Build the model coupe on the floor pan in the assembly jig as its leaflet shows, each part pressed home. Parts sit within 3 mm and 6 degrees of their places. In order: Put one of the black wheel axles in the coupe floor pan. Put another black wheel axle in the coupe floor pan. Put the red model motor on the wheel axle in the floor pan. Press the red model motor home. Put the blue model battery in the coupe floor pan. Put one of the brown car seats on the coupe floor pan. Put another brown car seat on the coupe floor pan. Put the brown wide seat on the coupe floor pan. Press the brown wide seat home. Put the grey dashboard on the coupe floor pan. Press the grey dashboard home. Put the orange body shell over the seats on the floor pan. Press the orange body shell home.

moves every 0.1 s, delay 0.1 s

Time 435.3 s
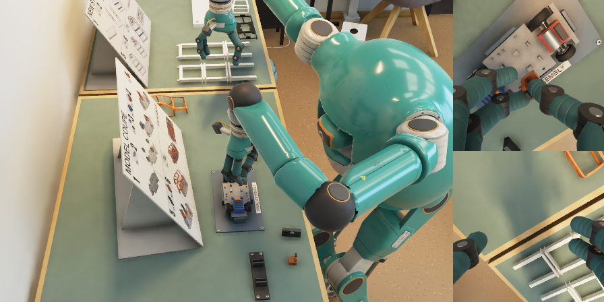C542 R496708581500600500410500543078t500452645i512547646m488547646e522671647 L509731485500600504563497578003t500508645i512482647m488495643e548686420

L500511501
hold
hold
hold
L500501500500498502500
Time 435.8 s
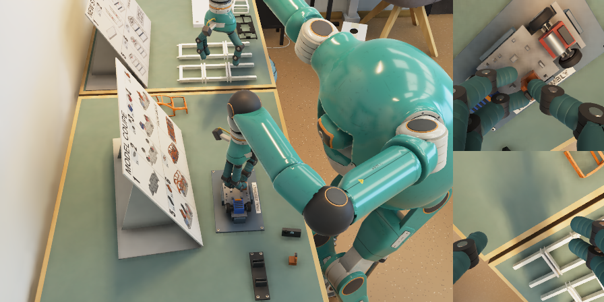C542 R496708581500600500410500543078t500452645i512547646m488547646e522671647 L509734485500600504563497577003t500508645i512482647m488495643e548688420

L499502499500496504500
L499502499500496503500
L499502500
L499502500
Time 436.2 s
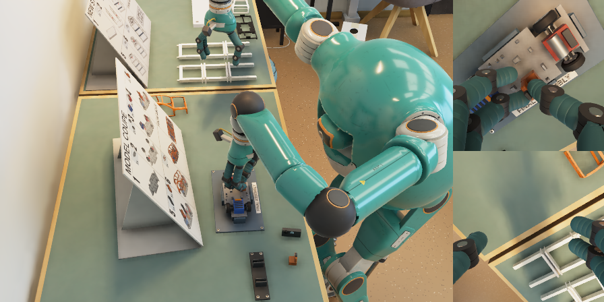C542 R496708580500600500410500543078t500452645i512547646m488547646e522671647 L509735485496600504560499580003t500508645i512482647m488495643e549689419

L500502500
L500503500
L500503500
L500503500
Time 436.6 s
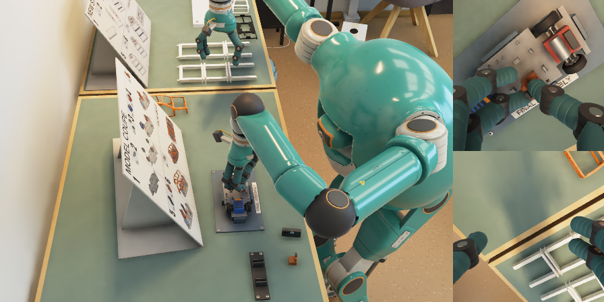C542 R496708581500600500410500543078t500452645i512547646m488547646e522671647 L509736485496600504560500580003t500508645i512482647m488495643e549689419

L500503500
hold
L500502500t500499500m500505499
Lm500508499
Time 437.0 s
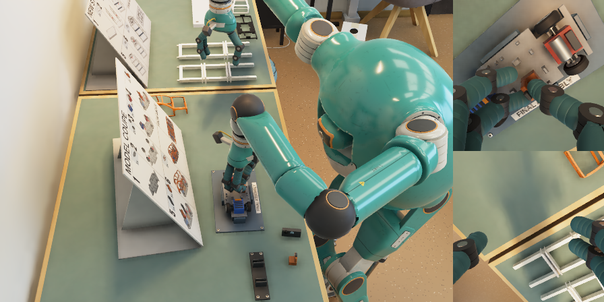C542 R496708581500600500410500543078t500452645i512547646m488547646e522671647 L509737485496600504560500580002t500508645i512482647m488495643e549690419

Lm500510499
L500503500t500497499m500513497
L501506500t500495498m500514495
L501509501t500493497m500514493
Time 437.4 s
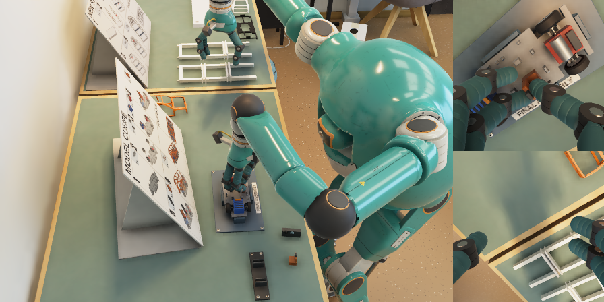C542 R496708580500600500410500543078t500452645i512547646m488547646e522671647 L509737485496600504560500580004t500510646i512482647m488496645e549690419

L501511501
L501512501
L501512501t500496499m500501497
L500511501t500495499m500502496
